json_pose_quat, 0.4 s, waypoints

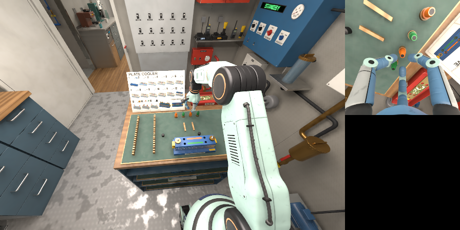R 611 22 94, -1 0 -100, 100 1 -1, 28, tips 0 -22 147, 19 11 147, -19 11 146. Base. Head -5 49. Camera 46 204 680, 66 -5 -75, -8 -100 0
{"arm": {"position": [0.611, 0.022, 0.094], "rotation": [0.001, -0.703, -0.711, 0.003], "gripper": 0.028, "thumb": [0.000, -0.022, 0.147], "index": [0.019, 0.011, 0.147], "middle": [-0.019, 0.011, 0.146]}, "base": [0.000, 0.000, 0.000], "head": [-0.080, 0.849]}

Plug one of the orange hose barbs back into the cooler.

{"arm": {"position": [0.610, 0.022, 0.054], "rotation": [-0.001, -0.705, -0.710, 0.001], "gripper": 0.027}}
